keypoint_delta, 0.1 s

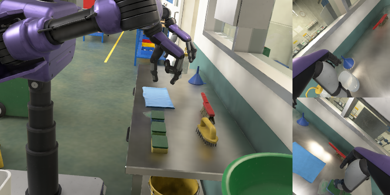R 128 404 1328, -7 100 0, 99 7 8, 36, tips 26 38 218, 26 126 219, 11 76 130, -18 71 116, -37 68 104. L 283 444 2035, 0 100 0, -94 0 35, 168, tips 27 18 216, 36 -177 220, 9 -177 220, -22 -170 216, -48 -166 187. Camera 1462, 3 36 93, 100 -9 0

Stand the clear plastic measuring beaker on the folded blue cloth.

R500500500504500500495499500t500500500i499500500m500500500r500500500l500500500 L500499500503501498495501502t500501501i501494498m498494499r500486497l499487494
